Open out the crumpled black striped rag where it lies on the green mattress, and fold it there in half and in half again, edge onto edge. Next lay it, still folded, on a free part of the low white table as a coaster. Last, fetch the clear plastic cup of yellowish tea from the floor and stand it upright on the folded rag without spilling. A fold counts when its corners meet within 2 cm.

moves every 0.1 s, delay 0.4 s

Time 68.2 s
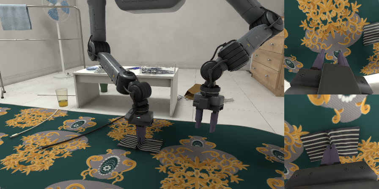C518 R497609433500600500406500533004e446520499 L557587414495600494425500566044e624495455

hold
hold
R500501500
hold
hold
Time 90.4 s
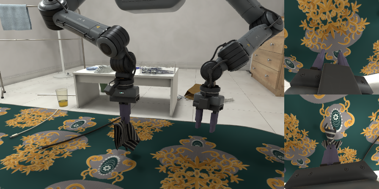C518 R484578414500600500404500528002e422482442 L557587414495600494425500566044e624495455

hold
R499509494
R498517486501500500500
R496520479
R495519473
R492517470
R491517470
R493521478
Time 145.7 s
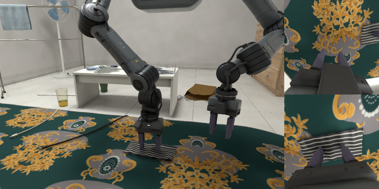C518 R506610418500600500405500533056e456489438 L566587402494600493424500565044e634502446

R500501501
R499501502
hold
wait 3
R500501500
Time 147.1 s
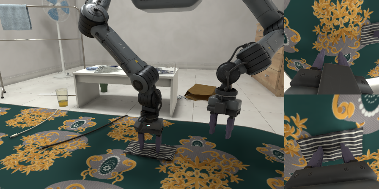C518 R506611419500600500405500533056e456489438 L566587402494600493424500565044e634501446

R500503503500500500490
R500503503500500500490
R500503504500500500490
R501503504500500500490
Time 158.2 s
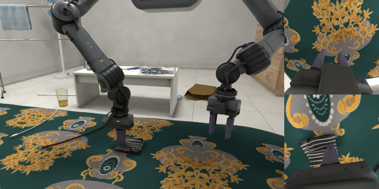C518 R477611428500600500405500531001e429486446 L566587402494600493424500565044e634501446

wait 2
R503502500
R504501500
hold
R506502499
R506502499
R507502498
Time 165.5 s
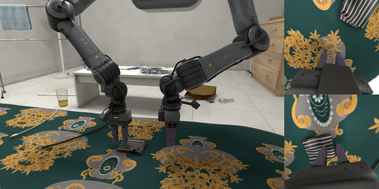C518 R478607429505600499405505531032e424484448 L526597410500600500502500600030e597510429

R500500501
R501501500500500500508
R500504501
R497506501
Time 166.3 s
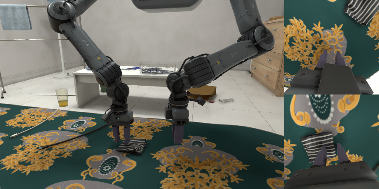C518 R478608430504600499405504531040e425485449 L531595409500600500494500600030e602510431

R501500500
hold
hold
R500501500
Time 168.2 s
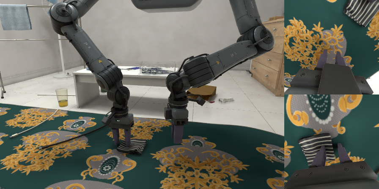C518 R478611429503600499405504531040e427487449 L530595409500600500494500600030e602510431

R505500499500500500485
R505500499
R505501499500500500474
R504501499
R503501499500500500493
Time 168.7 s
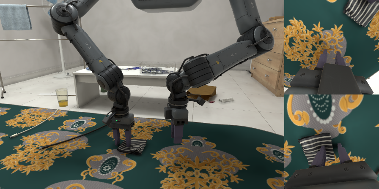C518 R479611429504600499405504531040e427487448 L530595409500600500494500600030e602510431

R504502499
R506502498
R508502498
R508502498
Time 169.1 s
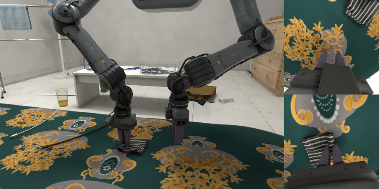C518 R481611428504600499405504531010e429487448 L531595409500600500494500600030e602510431

R507502498
hold
hold
hold
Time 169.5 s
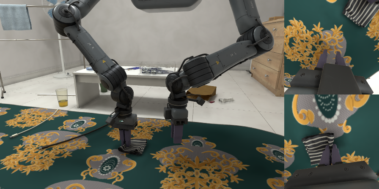C518 R482611428503600499405504531010e430488447 L530595409500600500494500600030e602510431

R503502500500500500511
R504501499
R503501500500500500521
R501501500
R498501501500501499529
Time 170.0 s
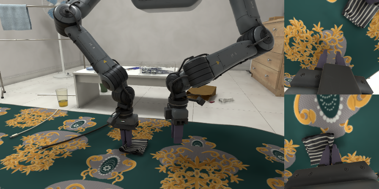C518 R483611428503600499405504531010e431488447 L530595409500600500494500600030e602510431

R496500501
R495500502500500500500
R496501501
R497501501
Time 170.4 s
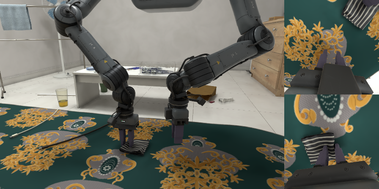C518 R483611428503600499405503531032e431488447 L530595409500600500494500600030e602510431

R497502501
hold
hold
R498501500500500501491
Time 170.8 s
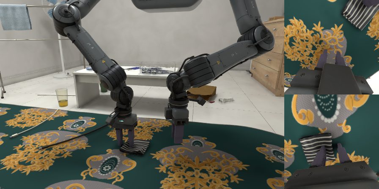C518 R482611428504600499405504531039e429488448 L531595409500600500494500600030e602510431

hold
R500500500500500500483
R501500500
R502500499
R503501499
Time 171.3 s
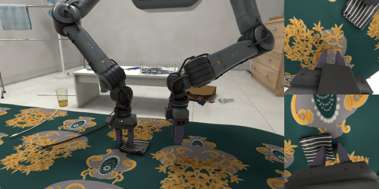C518 R481611428504600499405504531039e429487448 L531595409500600500494500600030e602510431

R504502499
R504502499
R504503499
hold
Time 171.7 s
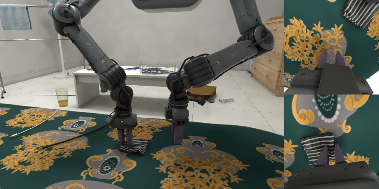C518 R482611428504600499405504531022e429488448 L530595409500600500494500600030e602510431

hold
R504499499498500494500
R505498499495500487500
R502498500494500484500
R499497501495500484500
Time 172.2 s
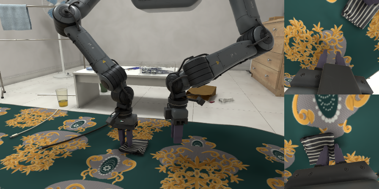C518 R482611428504600499405504531021e430488448 L530595409500600500494500600030e602510431

R499496501495500484500
R501496500494500483500
R503496499494500483500
R502497499495500483500
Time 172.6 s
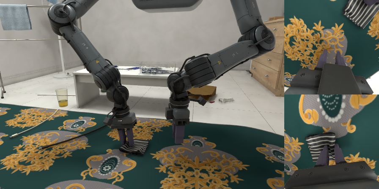C518 R484610427519598493407520530022e422487452 L531595409500600500494500600030e602510431

R501497500495500483500
R500497500494500484500
R500498500496500490500
hold
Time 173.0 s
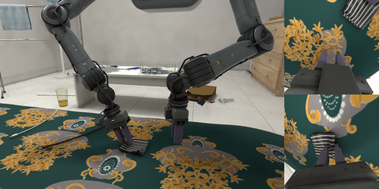C518 R484608427542590486415544528022e414486461 L530595409500600500494500600030e602510431

hold
hold
hold
hold
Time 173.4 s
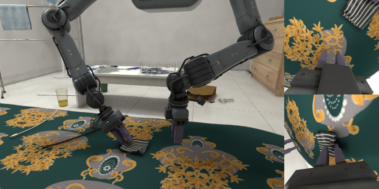C518 R484607428560578480426563524022e412488467 L530595409500600500494500600030e602510431

hold
R500497500499500495500
R502494499497500489500
R502494500496500486500
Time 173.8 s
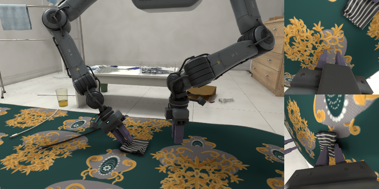C518 R485607427560577480426563524022e412489467 L531595409500600500494500600030e602510431

R502494500496500485500
R501494500496500486500
R502494500496500488500
R502496499497500492500
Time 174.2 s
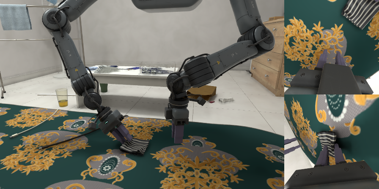C518 R485606427566572478432569522022e411489469 L531595409500600500494500600030e602510431

hold
hold
hold
hold
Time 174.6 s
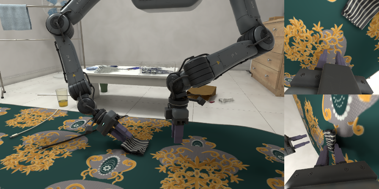C518 R485603427579556475447583518022e413493473 L530595409500600500494500600030e602510431

hold
R499501501500500500491
R499501501500500500484
R499502500
R498503500
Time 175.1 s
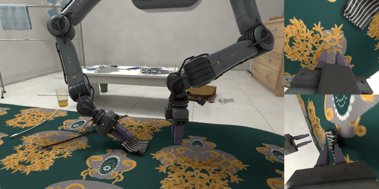C518 R485603427581553474450585517022e413494474 L530595409500600500494500600030e602510431

R498503501
R499503501
R499503501
hold
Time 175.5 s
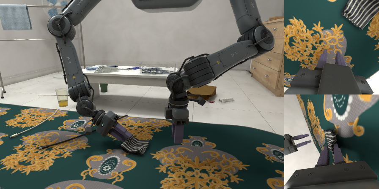C518 R485604427581553474450585517012e413494474 L530595409500600500494500600030e602510431

hold
hold
hold
hold
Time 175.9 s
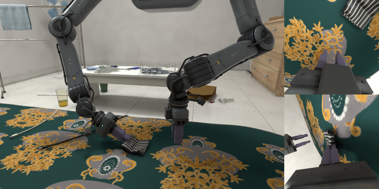C518 R484605428581553474450585517005e414495474 L531595409500600500494500600030e602510431

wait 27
R503495498501500503500 L509498498
R507490496502500507500 L518496496
R510487495502500508500 L524495494500499500500
R512486496502500508500e491483488 L526494494500497500514
R509488496503500510500 L526494495499492501500
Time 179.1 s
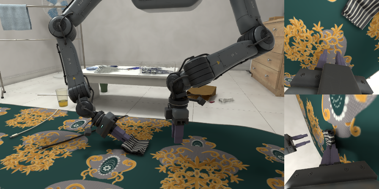C518 R484605428581553474450585517005e414495474 L530595409500600500494500600030e602510431

R507491496504500512500 L525493496499486501500
R507492498504499513500 L524493497498482501500
R507492498504499512500 L523493496498480501500
R506493497504500512500 L523493496498480501500
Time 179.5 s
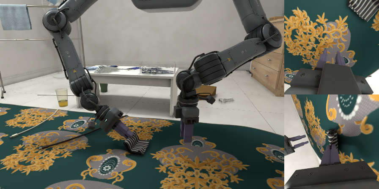C518 R488600426574563476440578519005e410489470 L540593407500600500492500600030e610508432

R506493496504500512500 L523493496498480502500
R506492496504499513500 L523493496498480502500
R507492497504499512500 L523493495498481501500
R506494498504499510500 L520494496498483501500
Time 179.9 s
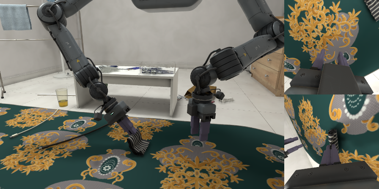C518 R491596425561576480427564523004e409483464 L550589405499600497467502594044e620506436

R503495498503500509500 L515495497499487501500
R501497499 L508497499499493501500
R499499500501500502500
hold
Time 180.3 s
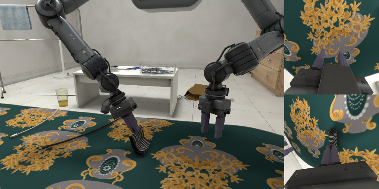C518 R494592423546587485416548526004e411480457 L561586404498600493440504580044e629503441

hold
hold
hold
hold
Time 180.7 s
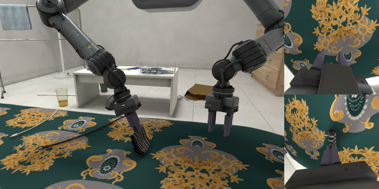C518 R495591423539591488413541527004e414479453 L565585403497600491430504572044e633501444

L501500500
hold
hold
hold
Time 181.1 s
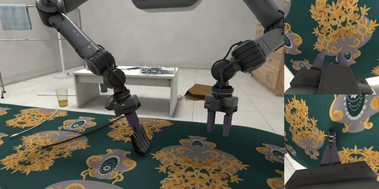C518 R494591423539591488413540527004e414479453 L565585403497600491430504572044e633501444

hold
hold
hold
hold
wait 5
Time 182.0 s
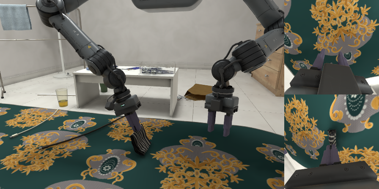C518 R495591423539591488413540527004e414479453 L565585403497600491431504572044e633501444

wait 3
R500498500 L500498500
R500493500e500492499 L500493500e499494498
R500487500e501485498 L500487499e499486498
R500482499e501481499 L499482499e499482499
R500478499e499479500 L500478500e499481499
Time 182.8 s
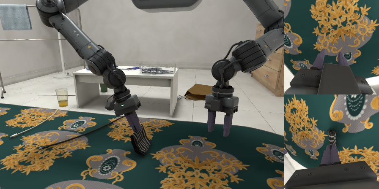C518 R495591423539591488413540527004e414479453 L565585403497600491431504572044e633501444

R500476500e498479501 L500477500e499481499
R500477501e498479501 L500478500e499481499
R500481500e500481500 L500480500e499481500
R500482499e501481500 L500481500e499481500
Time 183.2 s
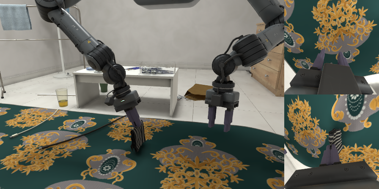C518 R495586423539591488413540527004e414473453 L565579403497600491431504572044e633496443

R500481500e500480500 L500481500e499481500
R500480500e500480500 L500481500e499481499
R500482500e500481500 L500482500e499481499
R500481500e500481500 L500481500e499481500
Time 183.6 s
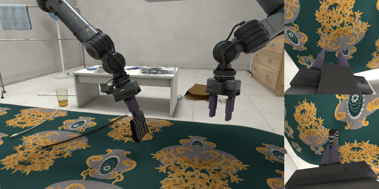C518 R495576423539591488413540527004e413464453 L565569403497600491431504572044e633487443

R500481500e500481500 L500481500e499481500
R500482500e500481500 L500482500e499481500
R500482500e500481500 L500481500e499481500
R500480500e500480500 L500480500e499481500
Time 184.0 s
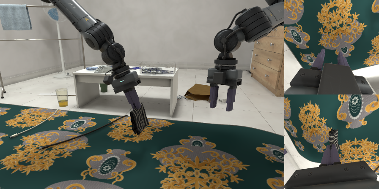C518 R495567422539591488413540527004e413455453 L565561403497600491431504572044e633479443

R500480500e500480500 L500480500e499481499
R500481500e500481500 L500482500e499481499
R500482500e500481501 L500482500e499481500
R500481500e500481501 L500481500e499480500
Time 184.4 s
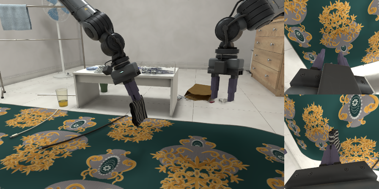C518 R495559423539591488413540527004e413447453 L565553403497600491431504572044e633470443

R500481500e500480500 L500481501e499480500
R500482500e501481500 L500482500e499480500
R500486500e503483500 L500485500e499480500
R500491500e502489500 L500491500e499486500
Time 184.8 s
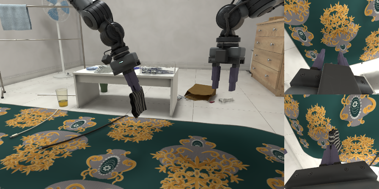C518 R495550423539591488413540527004e413438453 L565544402497600491431504572044e633462443

Re501495500
hold
hold
hold
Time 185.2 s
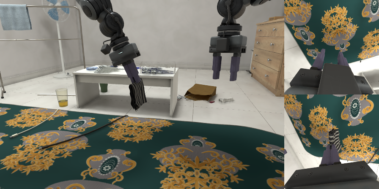C518 R495543422539591488413540527004e414430453 L565536402497600491430504572044e633453443

hold
hold
B499499497
B498498491
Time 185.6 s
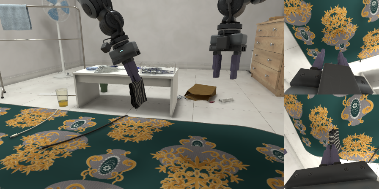C518 R495542423539591488413540527004e414429453 L565536403497600491430504572044e633452443

B497496484
B495494478
B494493472
B493492465
B491490459
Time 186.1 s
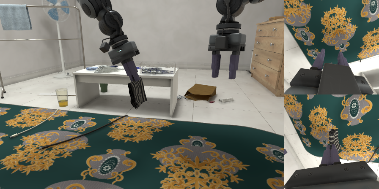C518 R493542424538591487413540529004e413429455 L563536402497600491432504573044e632451443

B489489453
B488488448
B488486443
B487485438
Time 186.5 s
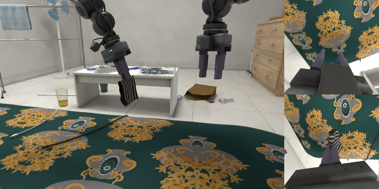C518 R484542431537591484416540537004e408429468 L552536403496600492439504579044e625452437

B485484434
B484484430
B484483427
B483482424
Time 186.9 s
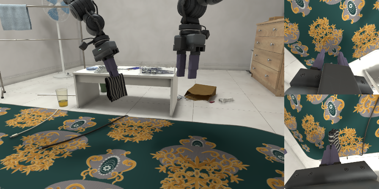C518 R470542446534591478423540550004e402429494 L532536408495600492453504588044e611452429

B482482421
B482481419
B482481418
B481481417
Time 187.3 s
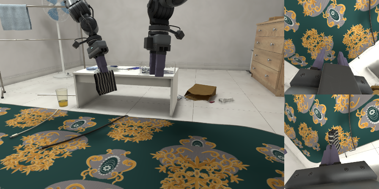C518 R456542470528591471436540566004e400429530 L508536418494600494473504596044e591452422

B481481417
B481480417
B481481418
B482481419
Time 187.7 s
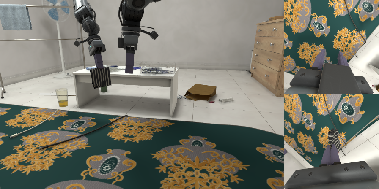C518 R446542499520592465454540579004e407429571 L484536436492600495498504600044e565452420

B483482421
B483482424
B483483427
B484483429
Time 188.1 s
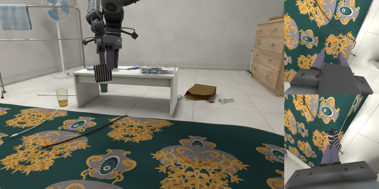C518 R445542531510592461476540588004e425429610 L466536460491600498523504597044e540452424

B485484433
B486486438
B488487443
B489488448
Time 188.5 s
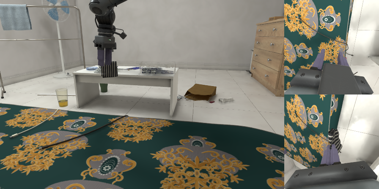C518 R450542559501591460497540591004e450429641 L454536485491600500545504589044e518452433

B490489453
B491490459
B492491465
B494493471
